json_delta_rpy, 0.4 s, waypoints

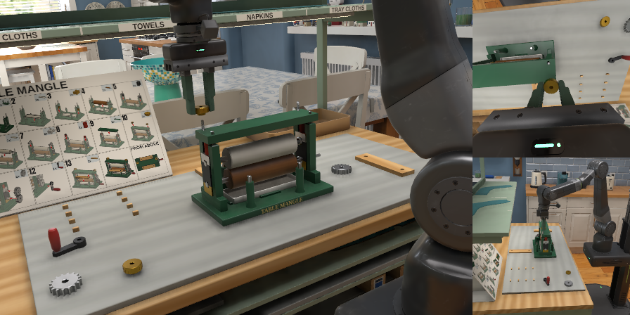R 528 143 1010, 0 0 -100, 0 100 0, 29. Base. Camera -240 480 1184, 84 -44 -32, -49 -87 -7

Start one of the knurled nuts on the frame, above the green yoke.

{"arm": {"position": {"x": 4.2, "y": -2.0, "z": -6.1}, "rotation": {"roll": -0.2, "pitch": -0.3, "yaw": -0.3}, "grip": 0.21}, "base": {"forward": 0.4, "left": 0.1, "turn_left": 0.0}}
